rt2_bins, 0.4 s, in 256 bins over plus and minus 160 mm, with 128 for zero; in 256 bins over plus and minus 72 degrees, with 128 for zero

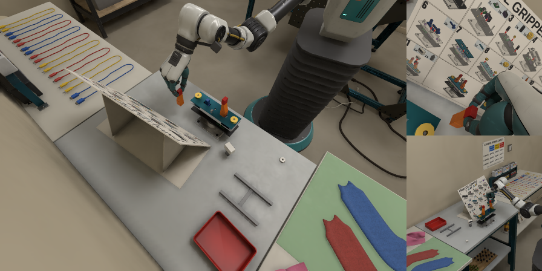R 654 -475 134, 0 1 -100, 97 -26 -1, 5, tips 15 33 124, 16 61 125, 6 45 63, -10 42 56, -22 41 51. Base. Camera 1039 -203 630, -45 -20 -87, -44 90 2

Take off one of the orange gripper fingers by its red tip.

0 129 126 92 128 128 128 255 129 128 128 128 128 128 128 128 128 128 128 128 127 129 128 128 128 128
